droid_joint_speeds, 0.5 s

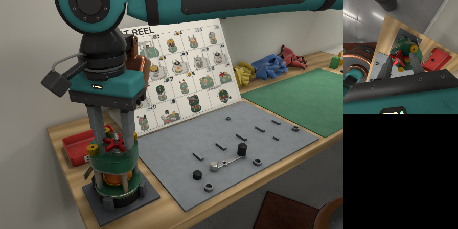R joints -25 20 73 0 87 116, 789 336 151, 0 0 -100, 100 -3 0, 46. Camera 579 667 409, 26 -83 -49, -96 -29 -2

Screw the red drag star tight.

[0.00, -0.02, 0.02, -0.01, -0.02, 1.07, 0.64]
